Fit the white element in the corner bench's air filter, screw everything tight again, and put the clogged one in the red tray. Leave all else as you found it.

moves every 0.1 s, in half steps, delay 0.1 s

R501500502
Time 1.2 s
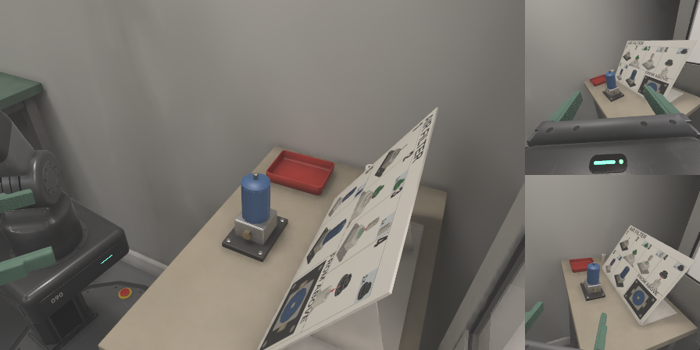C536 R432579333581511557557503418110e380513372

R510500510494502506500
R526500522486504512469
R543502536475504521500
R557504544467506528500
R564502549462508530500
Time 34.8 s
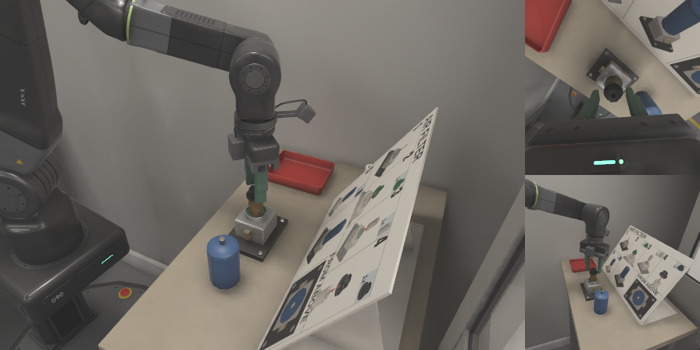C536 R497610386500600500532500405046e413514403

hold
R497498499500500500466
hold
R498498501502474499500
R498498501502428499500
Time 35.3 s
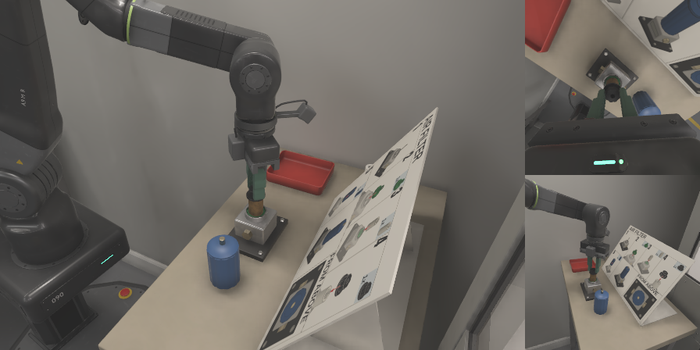C536 R497610386500600500538500407025e413514403

R498498501500392500500
R498498501500382500500
R498498501500380500500
R498498501500380500500
R498498501500380500500
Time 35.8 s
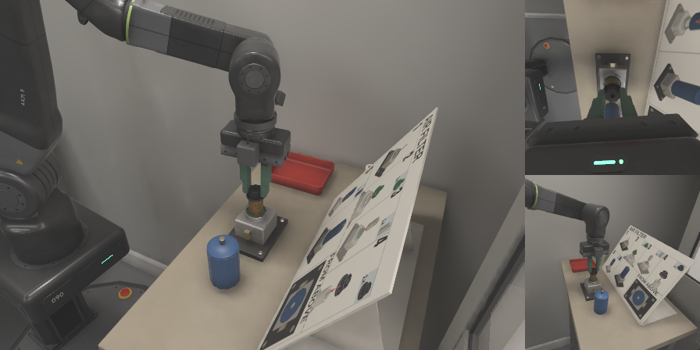C536 R497609386500600500599500487025e413514403

R498498501500380500500
R498498501500382500500
R498498501500382500500
R498498501500380500500
R498498501500380500500
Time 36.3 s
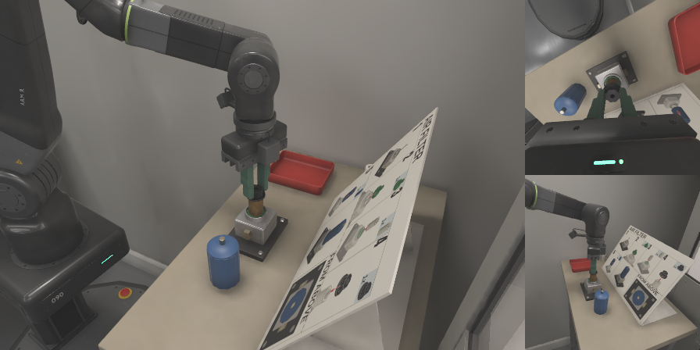C536 R497609386500600500547500588025e413514403

R498498501500380500500
R498498501500380500500
R498498501500380500500
R498498501500382500500
R498498501500382500500
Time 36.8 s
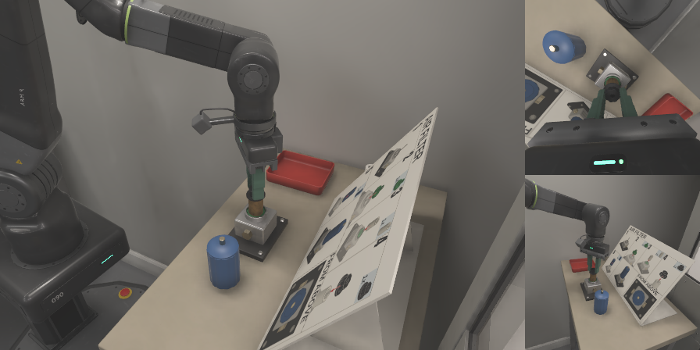C536 R497609385500600500452500588025e413514403

R499498503500380500500
R499498503500380500500
R499498503500380500500
R499498503500380500500
R498498501500380500500
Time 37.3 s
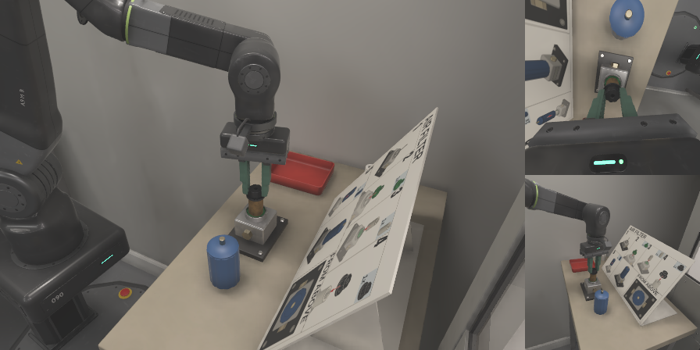C536 R497609385500600500401500486025e413514403

R498498501500380500500
R498498501500380500500
R498498501500382500500
R498498501500382500500
R498498501500406500516
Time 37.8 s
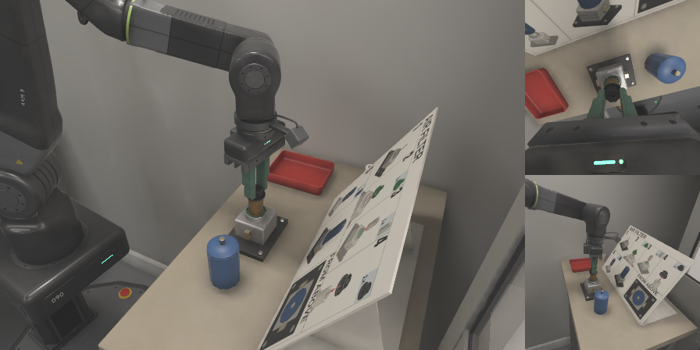C536 R497609385500600500457500410025e413514403

R498498501500452500500
hold
hold
hold
hold
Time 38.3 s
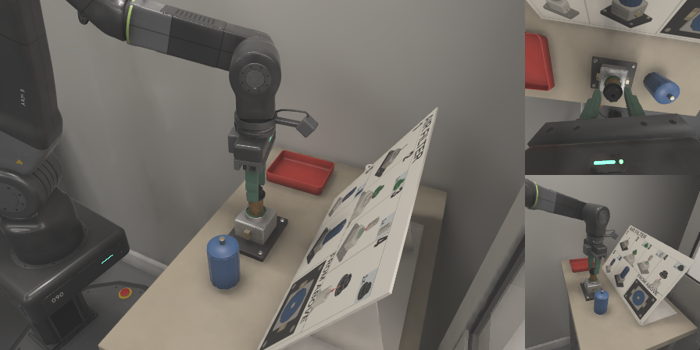C536 R497609386500600500477500403041e413514403

R497500499500526500500
R497500499500574500500
R497500499500608500500
R498498501500618500500
R498498501500620500500
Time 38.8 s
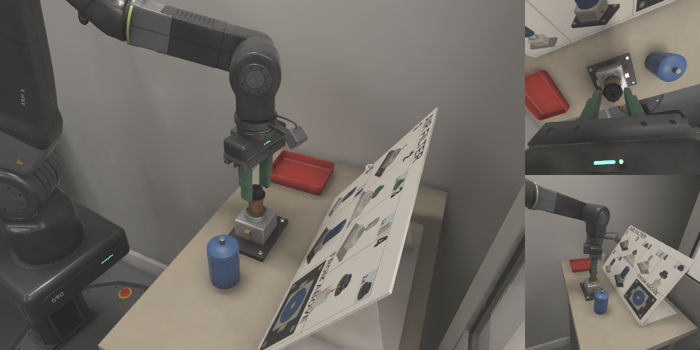C536 R497609386500600500421500439041e414514403

R497498499500620500500
R497498499500620500500
R497498499500620500500
R498500501500620500500
R497500499500620500500
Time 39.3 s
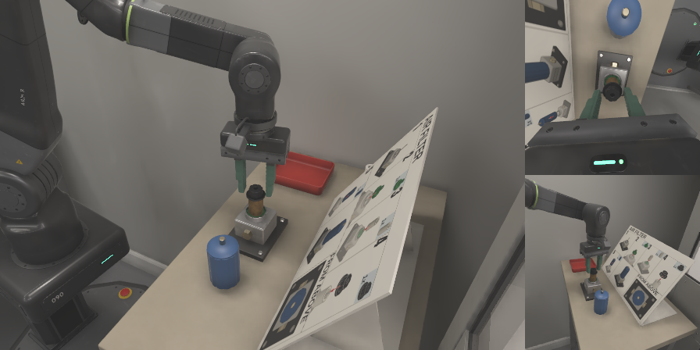C536 R497609386500600501415500553041e413514403

R497498499500620500500
R499498498500620500500
R498498501500620500500
R498500501500620500500
R497498499500620500500
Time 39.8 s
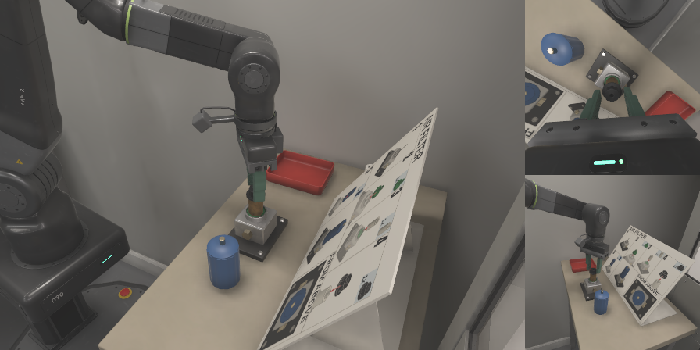C536 R497609386500600500498500600041e413514403

R497500499500620500500
R497498499500622500500
R497498499500620500500
R499498498500620500500
R499500498500620500500
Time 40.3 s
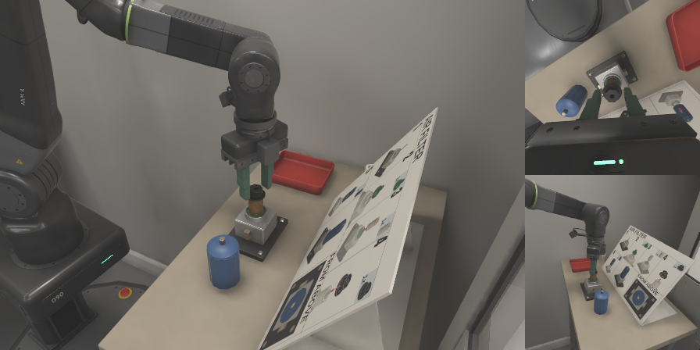C536 R497609386500600500589500546041e413514403

R498500501500620500500
R498498501500620500500
R497498499500620500500
R497498499499620498500
R497498499499620498500
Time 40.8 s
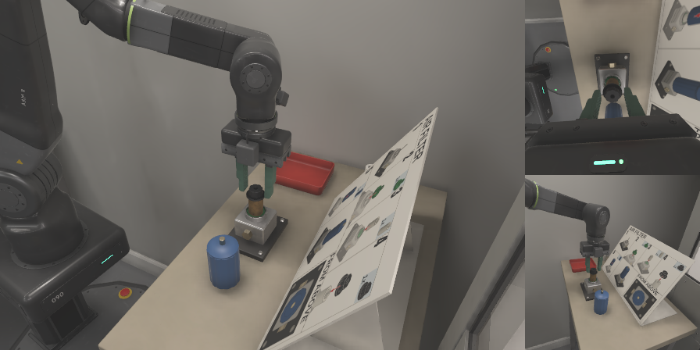C536 R497609386500600500581500441041e413514403

R498498501500620500500
R497500499500594500500
R497500499500546500500
hold
hold
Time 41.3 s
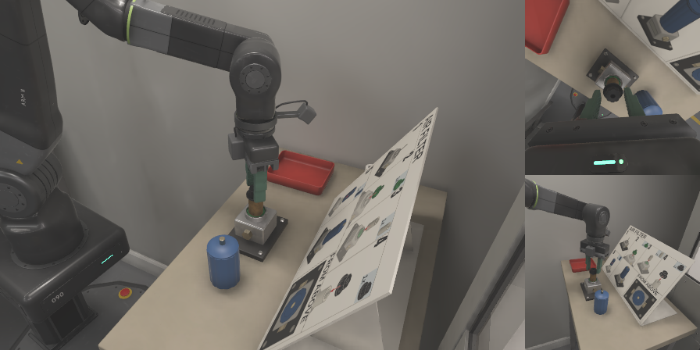C536 R497609386499600500529500404041e414514403

R498498501499500498500
hold
hold
R499500498500500500460
hold
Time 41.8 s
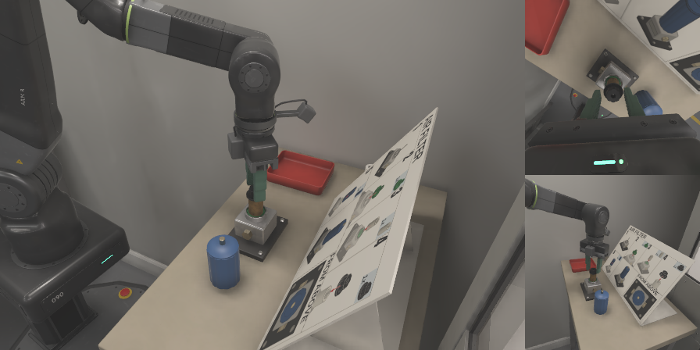C536 R497609386500600500528500404041e413514403

R497498499
hold
hold
hold
R497498502500474500500
R496498500500426500500
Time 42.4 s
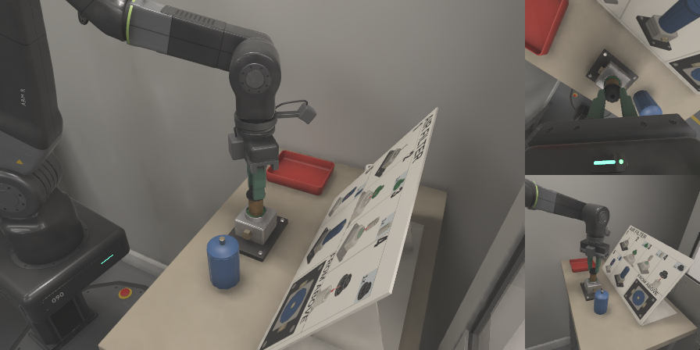C536 R497609386500600499530499405025e413514403

R497498499501392502500
R497498499501380502500
R497498499500380500500
R497498499500380500500
R497498499501380502500
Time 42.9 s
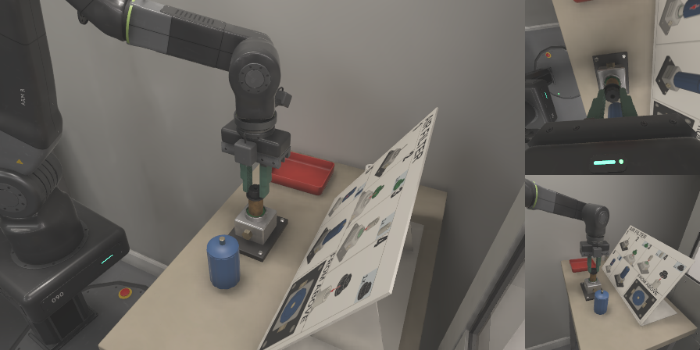C536 R497609386500600499596500473025e413514403

R497498499501380502500
R497498499500380500500
R499498498500380500500
R500498500500380500500
R500498500500380500500
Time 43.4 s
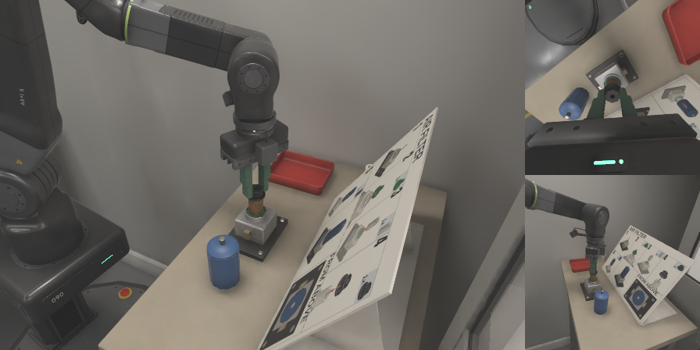C536 R497609386500600500559500581025e413514403

R500498500500380500500
R500498500500380500500
R500498500500380500500
R500498500500380500500
R500498500500380500500
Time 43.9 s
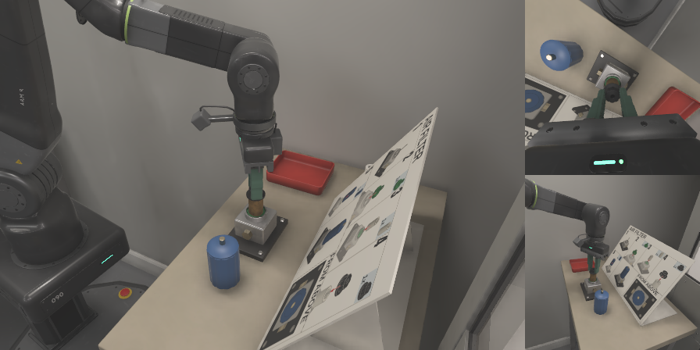C536 R497609385500600500464500593025e413514403

R498498501500378500500
R499498503500378500500
R499498503500380500500
R499498503500380500500
R499498503500380500500
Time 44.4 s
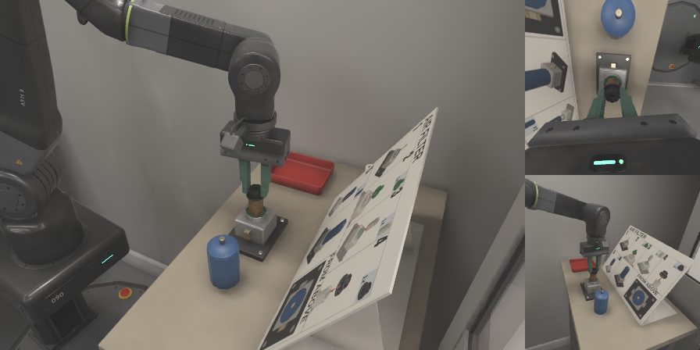C536 R497609385500600500400500509025e413514403

R498498501500380500500
R498498501500380500500
R497498502500380500500
R497498502500380500500
R497498502500406500516
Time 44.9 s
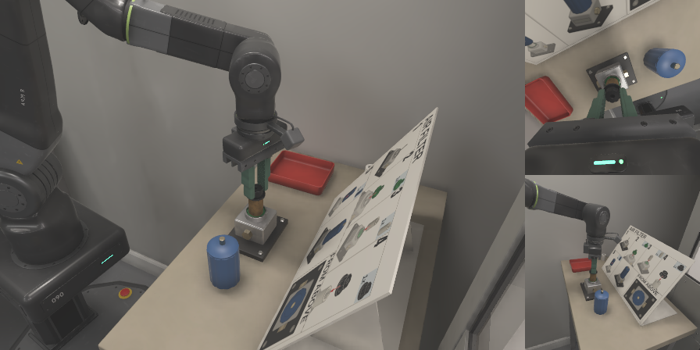C536 R497609385500600500447500415025e413514403

R497498502500452500500
hold
hold
hold
hold
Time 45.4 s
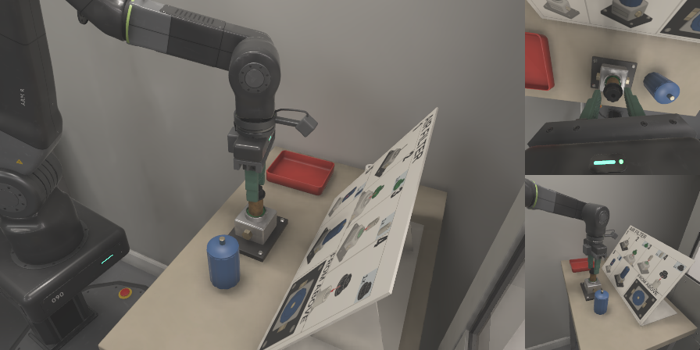C536 R497609386500600500477500403041e413514403

R499498498500528500500
R497498499500574500500
R497498499500608500500
R498498501500618500500
R500500500500620500500
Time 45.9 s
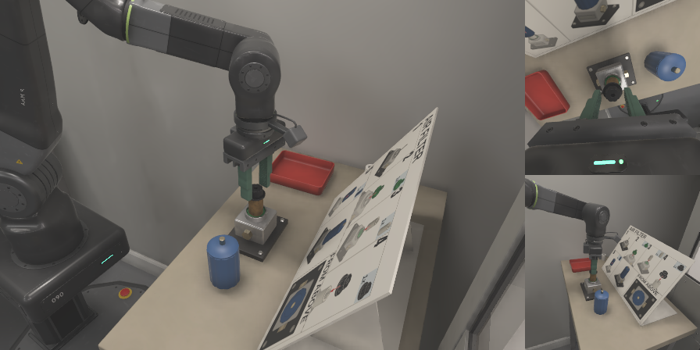C536 R497609386500600500421500439041e413514403

R497500499500620500500
R497498499500620500500
R497498499500620500500
R497498499500620500500
R497500499500620500500
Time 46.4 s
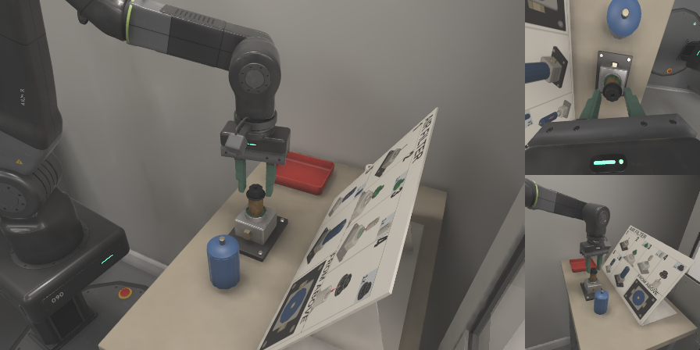C536 R497609386500600500410500544041e413514403

R498498501500620500500
R498498501500620500500
R497498499500620500500
R499500498500620500500
R499500498500620500500
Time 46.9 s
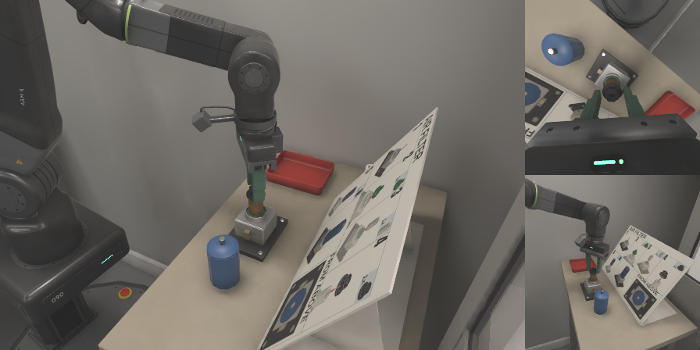C536 R497609386500600500499500600041e413514403

R498498501500620500500
R497498499500620500500
R497498499500620500500
R497500499500620500500
R498498501500620500500
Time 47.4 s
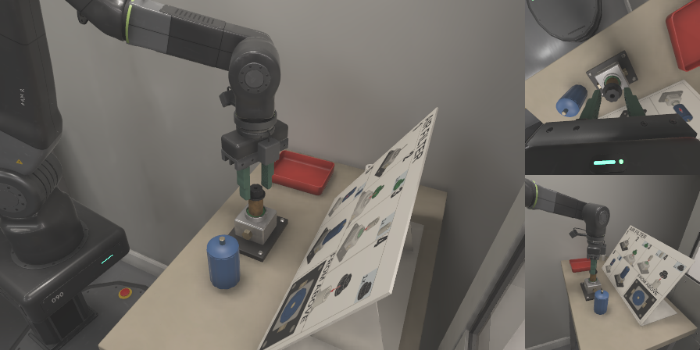C536 R497609386500600500589500546041e413514403

R498498501500620500500
R497498499500620500500
R497500499500620500500
R497500499499620498500
R497498499499620498500
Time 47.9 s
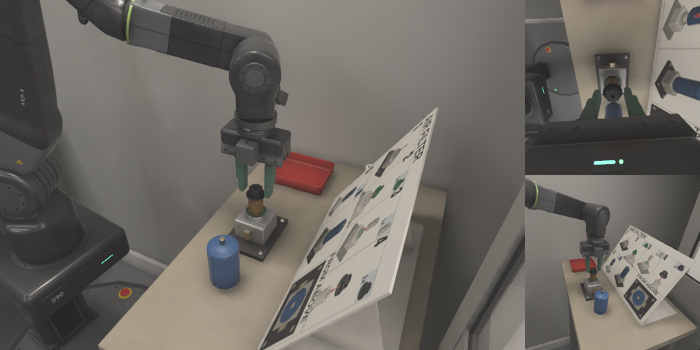C536 R497609386500600500574500432041e413514403

R497498499500620500500
R500498500500594500500
R500500500500548500500
hold
hold
